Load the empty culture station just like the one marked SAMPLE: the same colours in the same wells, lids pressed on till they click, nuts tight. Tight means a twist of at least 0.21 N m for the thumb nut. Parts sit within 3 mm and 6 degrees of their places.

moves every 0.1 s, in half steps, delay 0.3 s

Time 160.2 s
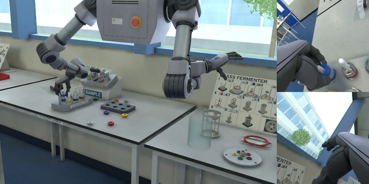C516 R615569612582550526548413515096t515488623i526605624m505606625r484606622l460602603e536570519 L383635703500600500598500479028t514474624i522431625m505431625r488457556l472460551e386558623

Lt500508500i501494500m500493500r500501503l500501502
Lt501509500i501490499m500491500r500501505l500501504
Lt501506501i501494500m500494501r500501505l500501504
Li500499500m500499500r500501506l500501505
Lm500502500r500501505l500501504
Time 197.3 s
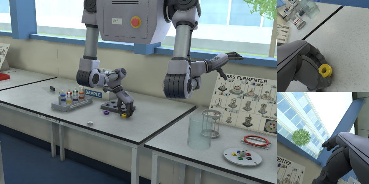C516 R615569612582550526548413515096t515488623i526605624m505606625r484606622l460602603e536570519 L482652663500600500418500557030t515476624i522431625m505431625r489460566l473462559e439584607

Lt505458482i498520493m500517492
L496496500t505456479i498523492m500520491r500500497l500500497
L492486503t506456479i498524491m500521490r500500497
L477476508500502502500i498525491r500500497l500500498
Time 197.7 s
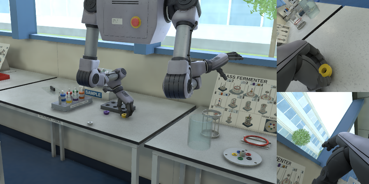C516 R615569612582550526548413515096t515488623i526605624m505606625r484606622l460602603e536570519 L482652663500600500418500557027t515475624i522432625m505434625r489460564l473462558e439584607

L459468515500506502500t507458480i498524491m500521491r500500497l500500498
L436464522500508500500t506461483i498522492m500519492r500499497l500500498
L418462528500510500500t506465485i498520493m500517493l500499498
L410464532498510500500t506467487i498519494m500516493r500499498l500499498
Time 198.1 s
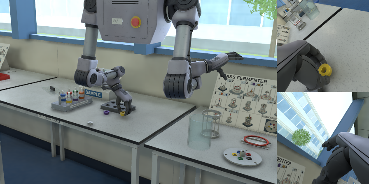C516 R615569612582550526548413515096t515488623i526605624m505606625r484606622l460602603e536570519 L479649664499600500418499558026t514474624i522432625m505434625r489460561l473462555e436584607

L407464536498512500500t505469488i499517494m500515494r500499498l500499498
L407466536500512500500t504470489i499517495m500514495
L407466536500512500500t504471490i499516495m500513495r500499499l500499499
L407468536498512498500t504472490r500499499
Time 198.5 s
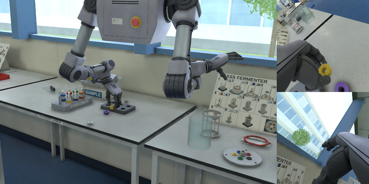C516 R615569612582550527548413515096t515488623i526605624m505606625r484606622l460602603e536570519 L462641670499600500423499563026t515474624i522432625m505434625r488459558l473461553e416579615

L405470536498512498500l500499499
L405470534500512500500
L403470533500512500500t504470490i499517495
L407470534500512500500t504469489i499518495m500514494
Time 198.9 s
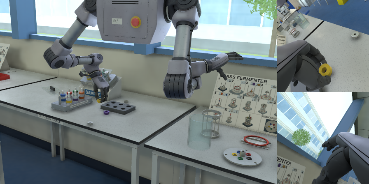C516 R615569612582550527548413515096t515488623i526605624m505606625r484606622l460602603e536570519 L442634677500600500429500570026t515474624i522432625m505434625r488457556l472460551e394565628

L405470534500512500500
L405470536500512500500
L405472536500512500500t503470489
L409476534500512502500
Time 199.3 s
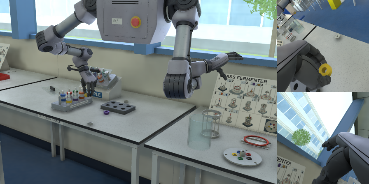C516 R615569612582550527548413515096t515488623i526605624m505606625r484606622l460602603e536570519 L422627685500600500435500576026t515474624i522432625m505434625r488457556l472460551e380546639

L418482530500510502500t503471490i499517495m500513495
L432494523500508500500
L455508515500506500500t503472490
L475514508i499516495m500512495
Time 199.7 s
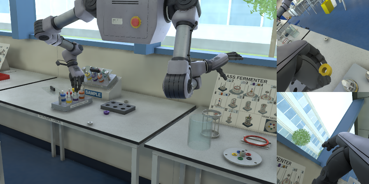C516 R615569612582550527548413515096t515488623i526605624m505606625r484606622l460602603e536570519 L402622692500600500442500582026t515474624i522432626m505434625r488457556l472460551e375532648

hold
L498502502i499517495m500513495
hold
L500500500
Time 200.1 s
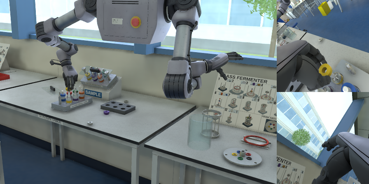C516 R615569612582550526548413515096t515488623i526605624m505606625r484606622l460602603e536570519 L394623695500600500445500583026t515474624i522432626m505434625r488457556l472460551e377534649

L500502500
L502506500
L504514502
L502524502
L502536500
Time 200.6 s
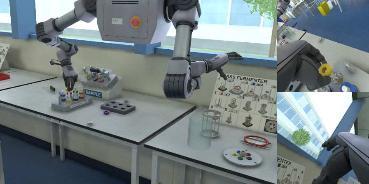C516 R615569612582550526548413515096t515488623i526605624m505606625r484606622l460602603e536570519 L393623695500600500445500584026t515474624i522432626m505434625r488457556l472460551e377535649

L500542500
L500540500
L500532500
L500524500
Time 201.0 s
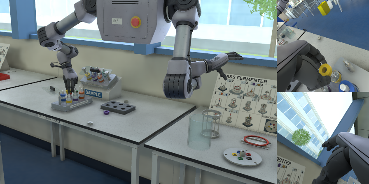C516 R615569612582550526548413515096t515488623i526605624m505606625r484606622l460602603e536570519 L394628695500600500445500584026t515474624i522432626m505434625r488457556l472460551e380542648

L500516500
L500512500
L500516500
L500516500t504471489i499518494
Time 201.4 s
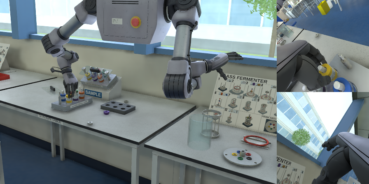C516 R615569612583550526548413515096t515488623i526605624m505606625r484606622l460602603e536570520 L394635695500600500445500583026t515474624i522432626m505434625r488457556l472460551e386550647

L500518500t504468488m500515494
L500516498t504466486i498520493m500517493
L500510496t504463484i498522493m500518493
L498504496t505461482i498523492m500519492
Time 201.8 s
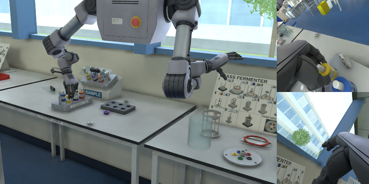C516 R615569612582550526548413515096t515488623i526605624m505606625r484606622l460602603e536570519 L394636695500600500445500584026t515473624i522431625m505433625r488457556l472460551e387551648

L500498498
L500498498t506461483i498522493
L500498498t506463484i498521493m500518493
Lt505465485i498520494m500517493
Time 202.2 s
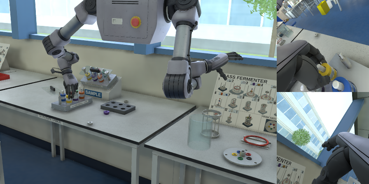C516 R615569612582550526548413515096t515488623i526605624m505606625r484606622l460602603e536570519 L394636695500600500445500584026t514473624i522432625m505434624r488457556l472460551e387551647

Lt505467487i498518495m500516494
Lt505469488i499517495m500515494
Lt502483496i499509498m500508498
Lt499500500i500500499m500501500
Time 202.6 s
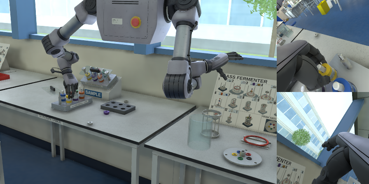C516 R615569612582550526548413515096t515488623i526605624m505606625r484606622l460602603e536570519 L394635695500600500445500584026t514474624i522432625m505434625r488457556l472460551e386550647

Lt499500500m500499500
Lt500500499i500499500
Li500499500m500499499
Lt501500499i500499500
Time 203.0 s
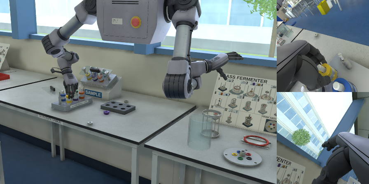C516 R615569612582550526548413515096t515488623i526605624m505606625r484606622l460602603e536570519 L394635695500600500445500584028t514475624i522432625m505433625r488457556l472460551e386550647

Lt501504500i500495500m500495500
Lt501509500i501492500m500490500r500502505l500501504
Lt501508501m500491501r500501505l501503505
Lt500504500i500497500m500496500r500500506l501502506
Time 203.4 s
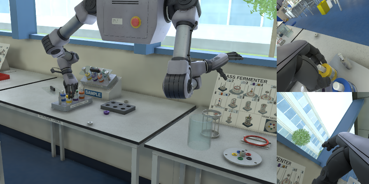C516 R615569612582550526548413515096t515488623i526605624m505606625r484606622l460602603e536570519 L394635695500600500445500584031t514476624i523430625m505431624r488457556l472460551e386550647

Li500501500r500501505l500501505
Lt500499500i500501500m500501500r500501505
L500492502r500501503l500500502
L500476502
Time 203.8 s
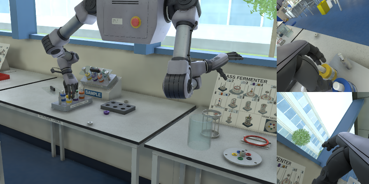C516 R615569612582550526548413515096t515488623i526605624m505606625r484606622l460602603e536570519 L394635695500600500445500584048t515485624i523422625m505422625r488458561l473463556e386550647

L508456497500496500500
L527440490500488500500
L558448480498478500500
L586478472498468498500
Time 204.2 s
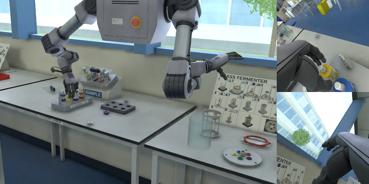C516 R615569612583550526548413515096t515488623i526605624m505606625r484606622l460602603e536570519 L394633695500600500445500583046t515484624i523423625m505423625r489460566l473463559e384548647

L603512465500464498500
L603530463500462498500
L605542463500460498500
L605546467500462498500
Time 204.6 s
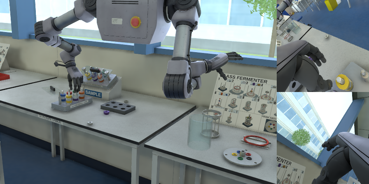C516 R615569612582550527548413515096t515488623i526605624m505606625r484606622l460602603e536570519 L405624692499600500433499575046t515484624i523423625m505423625r489460566l473463559e375533647

L605546467500464498500
L603546465500462498500
L595544466500464498500
L588544468502468498500
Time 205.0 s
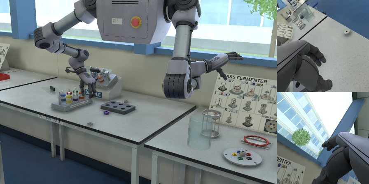C516 R615569612583550526548413515096t515488623i526605624m505606625r484606622l460602603e536570520 L426632684499600500416499554046t515484624i523423625m505423625r489460566l473463559e378544637

L574540475502474500500
L553534482500480500500
L531524490500488500500
L512510497
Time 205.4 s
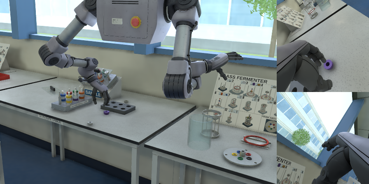C516 R615569612583550526548413515096t515488623i526605624m505606625r484606622l460602603e536570520 L447642677500600499405500530046t515484624i523423625m505423625r489460566l473463559e390562622

hold
hold
L496508500
L494516500
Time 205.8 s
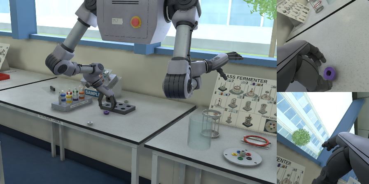C516 R615569612583550526548413515096t515488623i526605624m505606625r484606622l460602603e536570520 L455647675500600499402500521046t515484624i523423625m505423625r489460566l473463559e400570615

L496520500
L500520500502500500500
L500518500
L500512498
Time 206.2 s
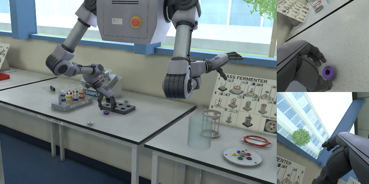C516 R615569612582550526548413515096t515488623i526605624m505606625r484606622l460602603e536570519 L454648675500600499402500521046t515484624i523423625m505423625r489460566l473463559e400570615

L498506500
hold
hold
hold
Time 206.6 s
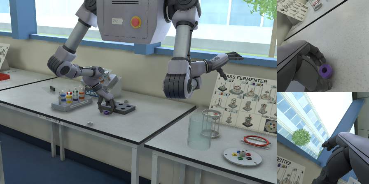C516 R615569612582550526548413515096t515488623i526605624m505606625r484606622l460602603e536570519 L454652675500600500402500521046t515484624i523423625m505423625r489460566l473463559e402572615

Lt500497500i500503500m500503500
Lt500494500i499507500m500507500
Lt500491500i499510500m500509500
Lt500489500i499510500m500510500
Li500505500m500505500
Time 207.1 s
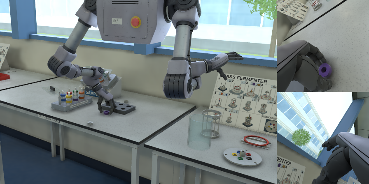C516 R615569612582550526548413515096t515488623i526605624m505606625r484606622l460602603e536570519 L454652675500600500402500521043t515482624i523425625m505425625r489460566l473463559e402572615

Lt501494499i500504499m500503499
Lt503476492i499512496m500511495r500500498l500500498
Lt505461483i498520493m500519491r500500497
L498494502t505458481i498522492m500520491l500500497
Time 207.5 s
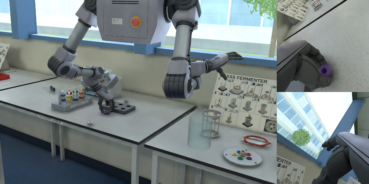C516 R615569612582550526548413515096t515488623i526605624m505606625r484606622l460602603e536570519 L454652675500600500402500521029t514476625i522432626m505432626r489460566l473463559e402572615

L494484504t505457480i498525491m500523490r500500497
L479470513500498500500t506458480r500500497l500500498
L462458523t507461482i498523492m500521491l500500498
L444452534500496500500t507464485i498519493m500519492r500499497l500500498
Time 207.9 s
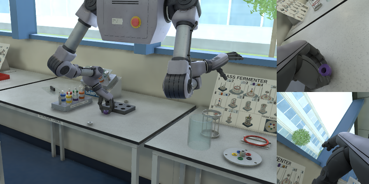C516 R615569612582550526548413515096t515488623i526605624m505606625r484606622l460602603e536570519 L454651675500600500402500521026t514474624i522433625m505433625r489460563l473463557e402572615

L429448543500494500500t506468487i499517494m500517493l500499498
L418446549498494500500t505471490i499516495m500515494r500499497l500499498
L416444552500494498500t505473491i499515496m500514495l500499498
L416446552500494498500t505474492i499514496m500513495r500499498l500499498
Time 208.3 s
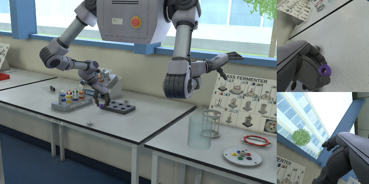C516 R615569612582550527548413515096t515488623i526605624m505606625r484606622l460602603e536570519 L445642680500600500402500519026t514474624i522433625m505433625r488459559l473462554e391563621

L416448550500494500500t504475492
L416450550498494500500t503477493i499514496m500512496r500499499l500499499
L414452550498494500500l500499499
L416458550500494500500t503474492i499515496m500513495
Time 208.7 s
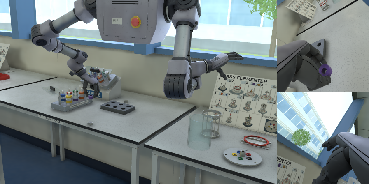C516 R615569612582550527548413515096t515488623i526605624m505606625r484606622l460602603e536570519 L427631691500600500401500514027t515475624i522433626m505433625r488458556l473461552e374538637

L422468549500494500500t503473490i499515495
L437488538t504471490i499516495m500514494
L458510523498496500500
L481520509t504469489i499517495m500515494
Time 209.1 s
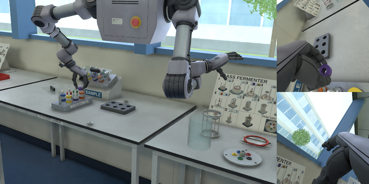C516 R615569612582550527548413515096t515488623i526605624m505606625r484606622l460602603e536570519 L409621702500600500401500510027t515475624i522433626m505433625r488457556l472460550e372515653

L494514504
hold
Lt504470489
hold
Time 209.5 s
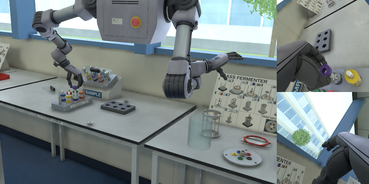C516 R615569612582550526548413515096t515488623i526605624m505606625r484606622l460602603e536570519 L401623706500600499400500508026t515475624i522433626m505434625r488457556l472460550e373522651

L502502498t504472490i499515495m500513494
L504504500
L504508500t504473491m500513495
L502512500
